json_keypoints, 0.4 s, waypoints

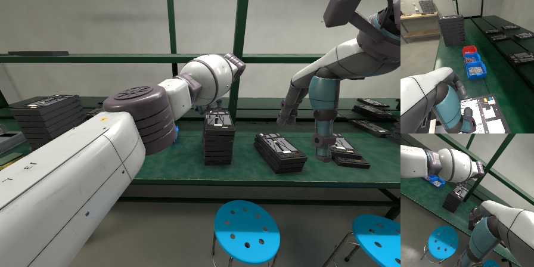R 568 -197 355, 0 0 -100, 100 0 0, 119, tips 21 -13 152, 30 130 154, 6 130 155. L 1044 -29 221, 42 -18 -89, 11 -96 25, 20, tips 24 -28 133, 26 -83 135, 9 -54 93. Camera 269 2 507, 88 2 -47, 2 -100 0
{"right": {"points": [567.5, -196.5, 475.2, 498.1, -196.6, 355.2, 637.1, -196.6, 355.3], "thumb": [21.3, -13.5, 151.9], "index": [30.0, 129.6, 153.6], "middle": [5.7, 130.2, 154.5]}, "left": {"points": [993.9, -7.1, 327.8, 1045.9, -48.4, 225.8, 1041.6, -9.7, 215.9], "thumb": [24.4, -28.1, 133.4], "index": [25.6, -83.1, 135.4], "middle": [8.7, -54.2, 92.6]}}

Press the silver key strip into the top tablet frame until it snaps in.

{"right": {"points": [567.7, -196.4, 475.2, 498.3, -196.5, 355.1, 637.3, -196.6, 355.3]}, "left": {"points": [993.8, -2.3, 314.7, 1045.1, -37.1, 211.1, 1042.3, -11.2, 204.4], "thumb": [24.2, -35.4, 133.0], "index": [26.7, -76.5, 135.5], "middle": [8.7, -54.7, 92.4]}}
